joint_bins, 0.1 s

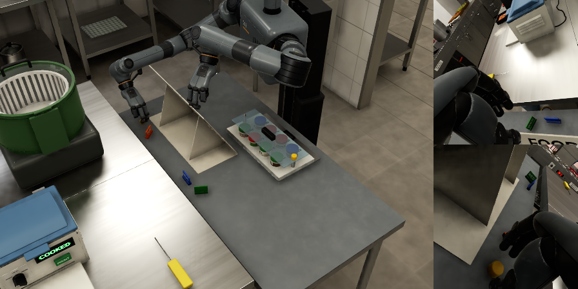R joints 38 32 -27 74 84 -88 -77, 579 -158 38, -1 5 -100, -22 97 5, 42, tips 17 18 123, 26 76 125, 6 76 124, -13 40 66. L joints 108 88 -84 132 -98 99 -73, 421 203 334, 0 0 -100, -71 -71 0, 30, tips 16 -23 124, 26 -70 125, 6 -70 125, -13 -40 66. Torso joints 731. Base. Camera 792 1460 1349, -24 -69 -68, -94 35 -3

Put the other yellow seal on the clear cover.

128 127 127 126 127 129 126 113 128 128 128 128 128 128 128 128 128 128 128 128 128 128 128 128 128 128 128 79 128 128 128 128 128 128 128 128 128 128 128 128 128 128 128 128
